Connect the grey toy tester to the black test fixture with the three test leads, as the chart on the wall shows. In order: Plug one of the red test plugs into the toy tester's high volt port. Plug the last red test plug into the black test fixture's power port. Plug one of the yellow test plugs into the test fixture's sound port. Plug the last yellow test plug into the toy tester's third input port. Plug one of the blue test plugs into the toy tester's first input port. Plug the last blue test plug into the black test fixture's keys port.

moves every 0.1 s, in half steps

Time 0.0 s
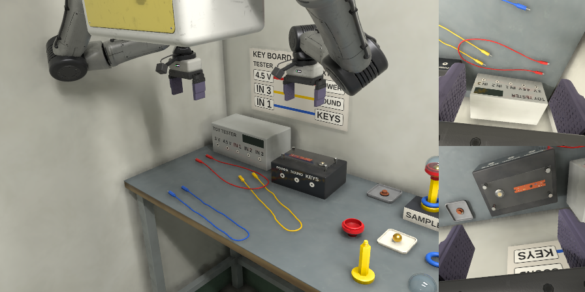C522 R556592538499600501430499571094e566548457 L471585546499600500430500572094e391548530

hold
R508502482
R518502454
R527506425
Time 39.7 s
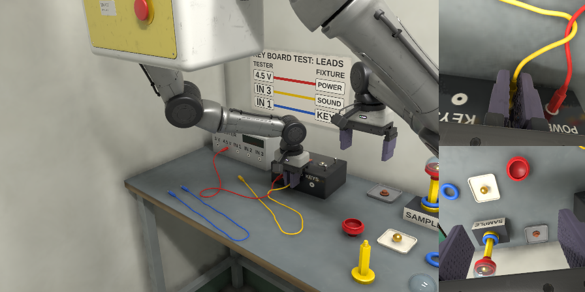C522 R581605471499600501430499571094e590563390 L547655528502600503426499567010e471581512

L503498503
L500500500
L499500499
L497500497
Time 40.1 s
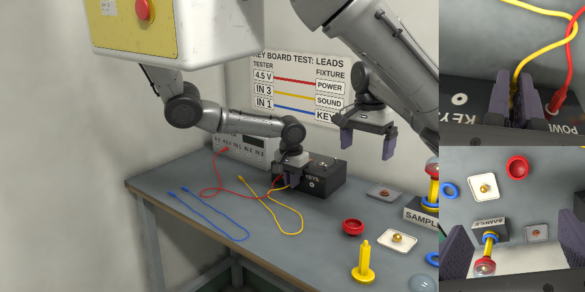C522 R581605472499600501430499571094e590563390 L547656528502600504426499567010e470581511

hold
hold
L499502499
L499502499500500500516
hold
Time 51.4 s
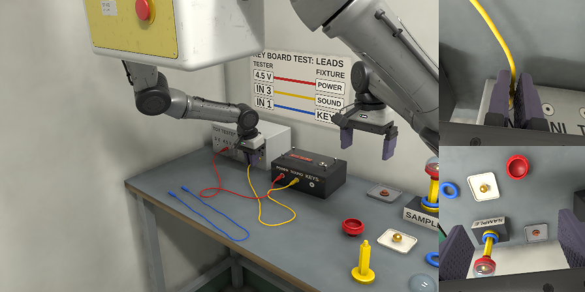C522 R581605472499600501430499571094e590563390 L519655569512598513430499571010e446577530

L499502499500502500516
hold
L499502499
hold
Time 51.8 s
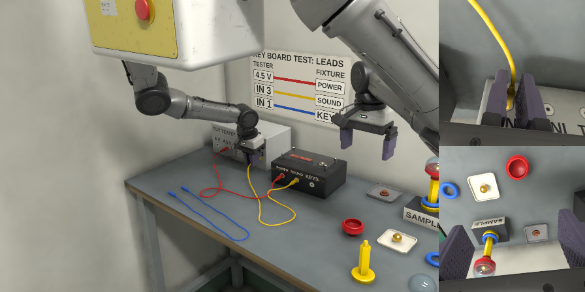C522 R581605472499600501430499571094e590563390 L519655569512598513430499571018e446577530

hold
hold
hold
hold
L490474492499494499500
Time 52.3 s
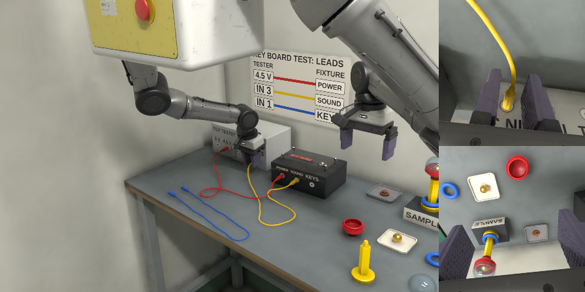C522 R581605471499600501430499571094e590563390 L519655569512598513430499572026e446577530

L481450485497486500520
L467452481497478500500
L462470478496470501500
L456486475496466501500
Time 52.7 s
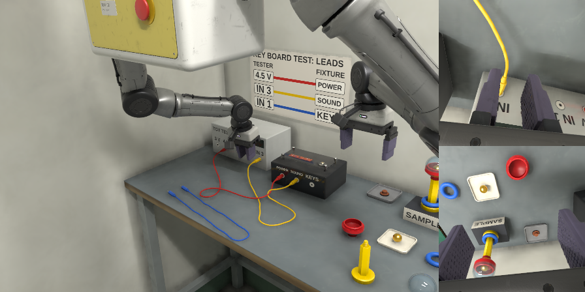C522 R581605472499600501430499571094e590563390 L513646565510599512420501560029e436577528

L452494473496464501500
L451496472494464500500e455506476
L451498472494464500500e456504475
L452500473496464501500e459506472
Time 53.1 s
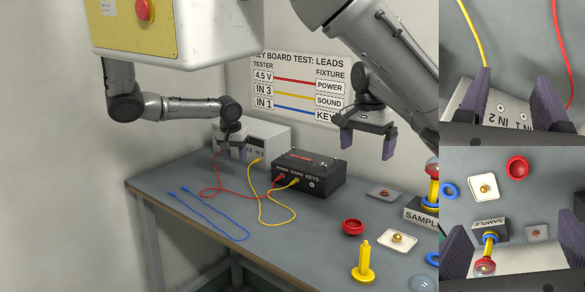C522 R581605472499600501430499571094e590563390 L503645560507599511407503537046e427579523

L453500475496464501500
L455502473494464500500
L455502473494464500500
L455504473496464501500
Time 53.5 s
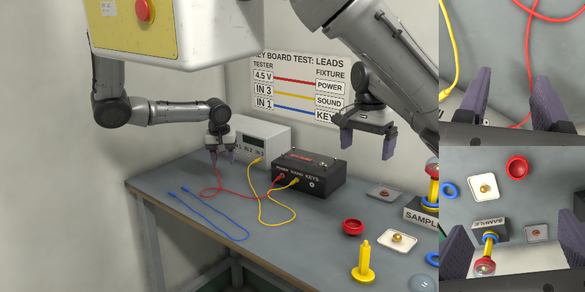C522 R581605472499600501430499571094e590563390 L493645554504600509401503511046e419580516

L455504473496466501500
L453508475496466501500
L452510476496464501500
L453512475494464500500
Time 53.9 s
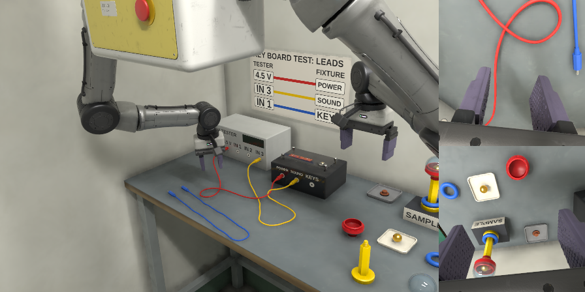C522 R581605472499600501430499571094e590563390 L483647549502600506401503484046e412581507

L455512473494464500500
L455514473496464501500
L456514472496464501500
L458514474494466500500
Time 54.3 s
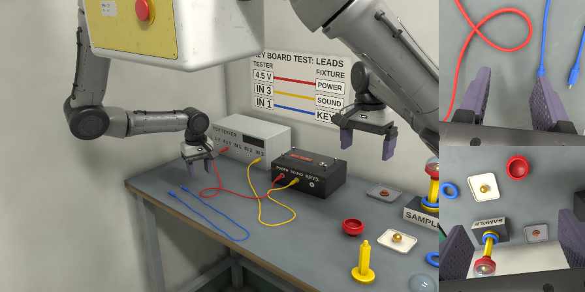C522 R581605472499600501430499571094e590563390 L473649543500600503409501458046e407581498

L457514476496466501500
R500500500 L466512483496472501500
L477510486497482500500e488496484
L486504494499492501500
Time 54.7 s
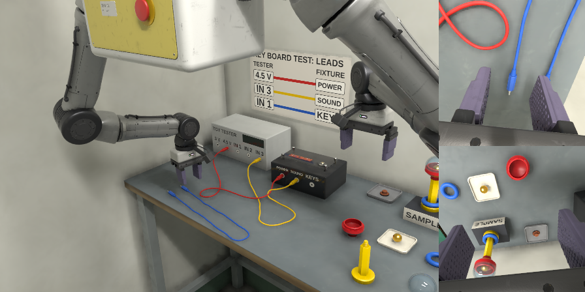C522 R581605471499600501430499571094e590563390 L466652539500600499419500441046e404580491

hold
L500500500500500500500
hold
L500504500501500501476
